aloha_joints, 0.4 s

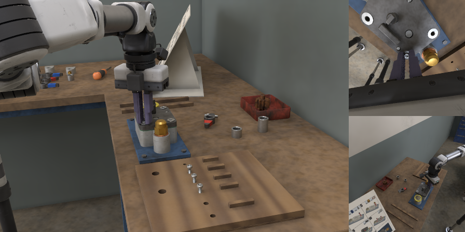R joints 85 108 -74 144 -66 85 1, 510 -41 78, 0 0 -100, 86 -52 0, 10. Torso joints 480. Base. Camera 400 -822 383, 21 91 -36, 97 -24 -3
[1.489, 1.891, -1.290, 2.509, -1.159, 1.475, 0.018, 0.09, 0.480, 0.000, 0.000, 0.000]

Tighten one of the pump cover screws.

[1.491, 1.892, -1.294, 2.510, -1.161, 1.470, 0.882, 0.00, 0.481, 0.000, 0.000, 0.000]
